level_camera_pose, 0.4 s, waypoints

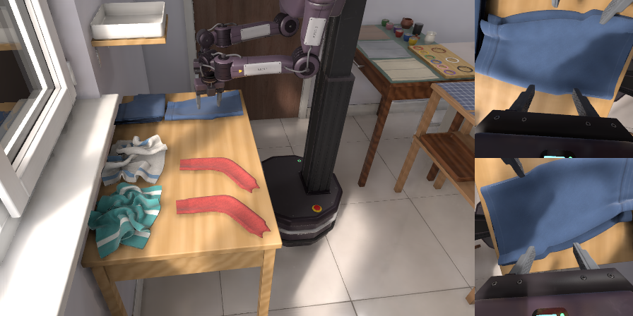R -127 752 1410, 1 99 -15, -100 0 -7, 72. L -114 752 1260, -8 98 16, 96 3 29, 72. Base. Camera 1577, 0 64 77, 100 0 0
R468688602501599485400500493072 L471688565492598516596503529072 B500500500

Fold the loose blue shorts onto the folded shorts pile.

R469688602502599483401500489069 L473688566497598517599501515072
